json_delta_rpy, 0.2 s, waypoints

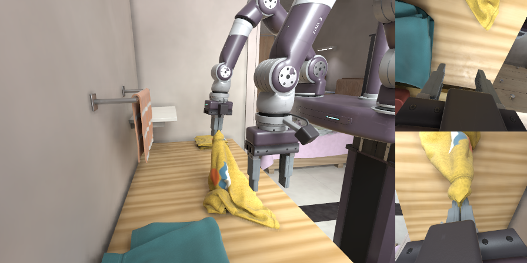R 463 -128 993, 11 3 -99, 96 24 11, 6. L 432 236 980, -1 0 -100, -100 0 1, 60. Base. Camera 643 624 1212, -14 -95 -26, -99 15 -3

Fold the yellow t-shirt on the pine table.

{"right": {"position": {"x": -5.2, "y": -17.9, "z": 14.9}, "rotation": {"roll": 0.2, "pitch": -1.3, "yaw": -3.0}, "grip": 0.05}, "left": {"position": {"x": -0.6, "y": -3.7, "z": 0.0}}, "base": {"forward": -0.2, "left": 0.0, "turn_left": 0.0}}
